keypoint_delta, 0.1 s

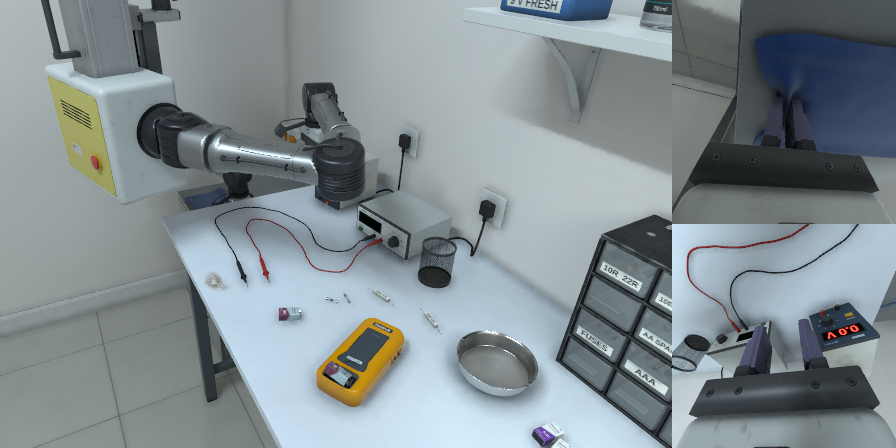R -32 503 1201, 0 100 1, -50 -1 87, 36. L -305 851 1479, 0 100 1, -61 0 79, 9. Base. Camera 1470, 2 50 87, 100 -4 0

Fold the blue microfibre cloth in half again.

R500500499 L493497507504500492498500499 B500500500
